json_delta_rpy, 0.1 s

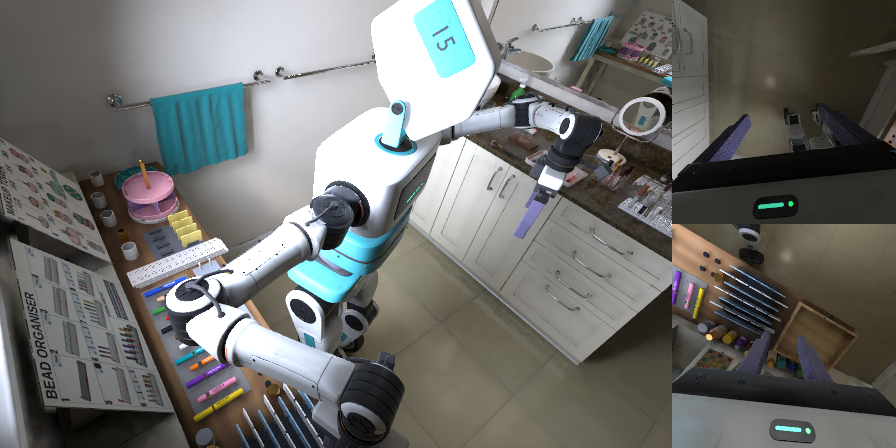R 305 -541 258, 0 0 -100, 100 0 0, 50. L 407 168 353, 0 0 -100, 0 -100 0, 128. Base. Camera 330 -745 961, -33 65 -68, 84 54 10

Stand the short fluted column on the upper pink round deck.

{"right": {"position": {"x": -3.9, "y": -6.2, "z": -4.8}, "rotation": {"roll": 0.7, "pitch": 0.1, "yaw": -6.1}, "grip": 0.33}}
